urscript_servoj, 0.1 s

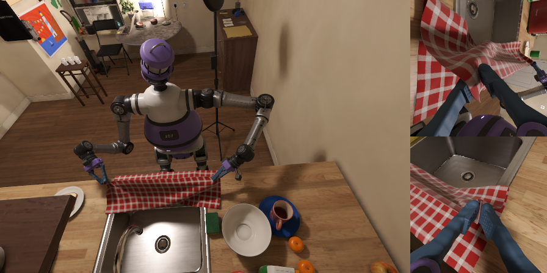R joints 9 14 31 129 59 -99 172, 453 -333 118, 70 49 -52, 36 -87 -33, 1. L joints 91 76 -101 109 133 -41 -145, 487 262 114, 31 -76 -57, 31 -49 82, 2. Torso joints 263. Camera 925 241 1004, -63 -1 -78, 6 100 -6
servoj([0.1656, 0.2446, 0.5350, 2.2504, 1.0286, -1.7232, 3.0020]) # right
rq_move(252) # right
servoj([1.5892, 1.3313, -1.7663, 1.9008, 2.3272, -0.7104, -2.5237]) # left
rq_move(250) # left
set_torso([0.263])

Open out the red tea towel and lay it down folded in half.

servoj([0.1081, 0.1521, 0.5851, 2.3054, 0.9845, -1.7613, 3.0090]) # right
rq_move(255) # right
servoj([1.5593, 1.3650, -1.7815, 1.9351, 2.3080, -0.7111, -2.6059]) # left
rq_move(255) # left
